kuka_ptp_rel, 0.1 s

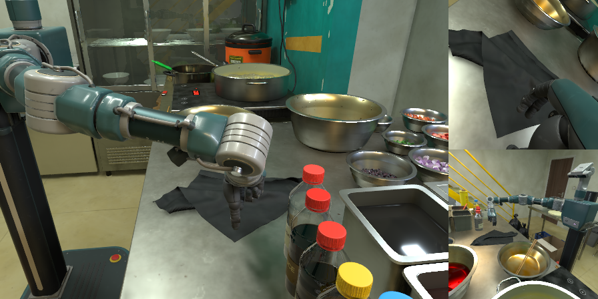R joints 89 58 -100 37 135 -91 -104, 555 -476 871, 1 0 -100, 18 98 0, 45, tips 15 17 124, 23 77 125, 6 77 125, -10 40 66, -22 39 59. Torso joints 611. Camera 474 -988 1253, 10 90 -43, 99 -12 0

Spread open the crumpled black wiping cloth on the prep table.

PTP_REL {A1 -1.31, A2 0.47, A3 0.39, A4 1.80, A5 0.21, A6 1.97, A7 0.73}
GRIP(45.1)
